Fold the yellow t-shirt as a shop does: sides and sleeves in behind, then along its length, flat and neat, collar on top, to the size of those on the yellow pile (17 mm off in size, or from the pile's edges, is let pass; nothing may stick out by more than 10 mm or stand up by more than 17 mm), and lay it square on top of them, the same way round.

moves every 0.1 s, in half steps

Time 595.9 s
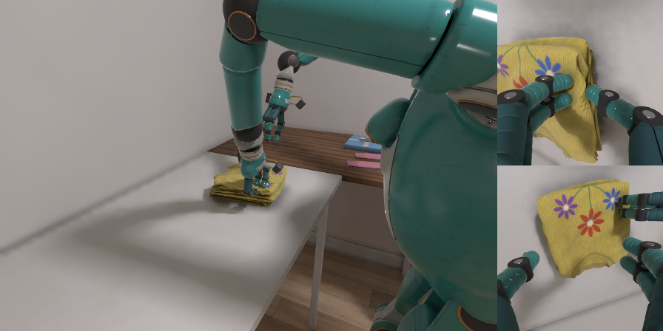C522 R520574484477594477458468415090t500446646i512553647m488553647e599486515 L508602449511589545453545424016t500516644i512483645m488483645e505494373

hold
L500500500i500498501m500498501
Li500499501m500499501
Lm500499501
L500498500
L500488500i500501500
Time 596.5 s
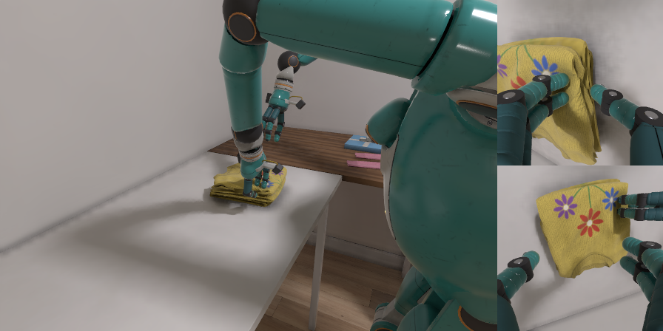C522 R520574484477594477458468415090t500446646i512553647m488553647e599486515 L508602449511589545453545424022t500520645i512480647m488480647e505494373

L500478500
L500470500e499482485
L499464498t500502501i500499500m500499500
L498460496
L500458496496500502500t500505500i500495499m500496499
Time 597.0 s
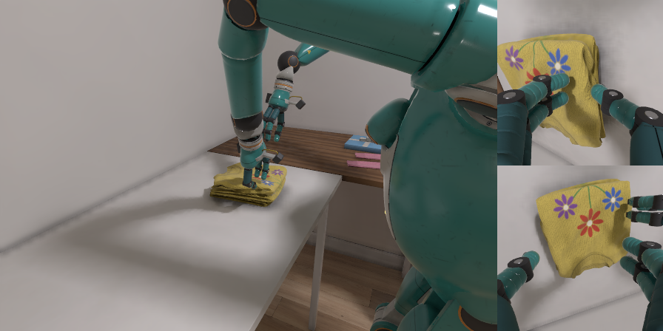C522 R520574484477594477458468415090t500446646i512553647m488553647e599486515 L507594448511589545453544424024t500521646i512480647m488480647e505488370

L498458492495500503500t500506500i500494500m500494500
L497456490493500504500t500504500i500496500m500497500
R500500500502500499500 L496458488493498504500t500510500i500490500m500490500
L496458488490498503500t500504500i500496500m500496500
L496460488490500503500t500511500i500488500m500488500
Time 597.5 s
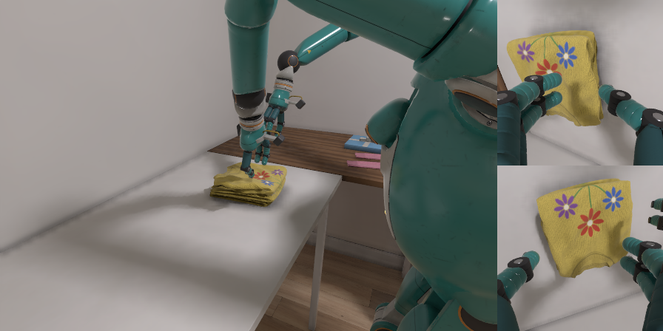C522 R520573484477595477458469415090t500446646i512553647m488553647e598486515 L507583445508592539453538421042t500530646i512471647m488471647e509477369

L495460487492500502500t500503500i500497500m500497500
L497466486492498502500t500510500i500489500m500489500
L500470487492498502500t500503500i500497500m500497500
L499474489494500501500t500511500i500489500m500489500
L498478492496500500500t500516500i500484500m500484500
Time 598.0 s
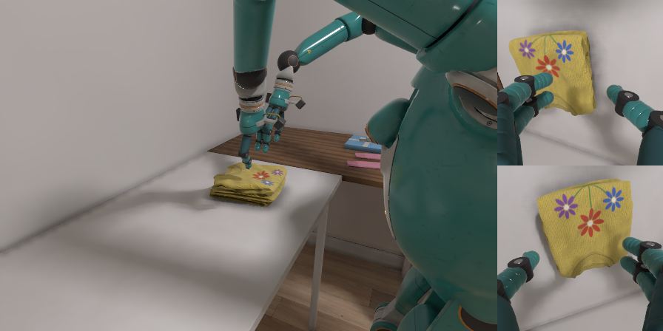C522 R520573484477595477458469415090t500446646i512553647m488553647e598486515 L506573442506594533453531418059t500539646i512462647m488462647e513470366

L497488495
hold
Lm500496499
hold
R500498500t500498500i500502500m500502500 L501498497t500503500i500497500m500497500
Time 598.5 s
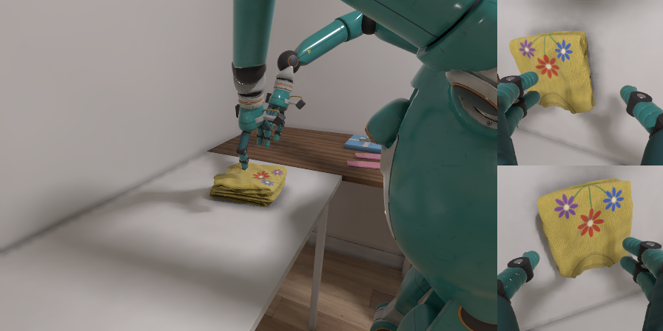C522 R520574484477595477458469415090t500446646i512553647m488553647e598486515 L506572441506595532453531417089t500553646i512448647m488448647e513469366

R507492501 L502492490m500497500
R514486502t500496500i500504500m500504500 L502486478498500501500t500504500i500496500m500497500
R519480501t500496500i500504500m500504500 L503480471t500504500i500496500m500496500
R522476502502500499500t500496500i500504500m500504500 L503478467t500504500i500496500m500496500
R524474503t500494500i500506500m500506500 L504476464498500501500t500506500i500494500m500494500
